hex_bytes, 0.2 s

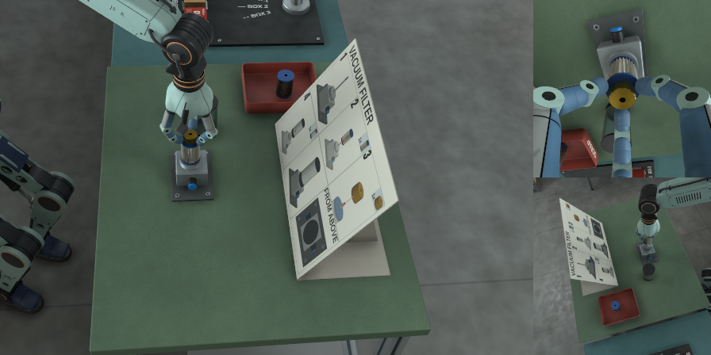R -89 1061 932, 0 100 1, -82 -1 57, 33, tips 0 -25 147, 21 12 147, -22 12 146. Camera 1201, 5 79 61, 100 -6 0

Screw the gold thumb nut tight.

8008008008017F57AAC4D800800800800800800800800800
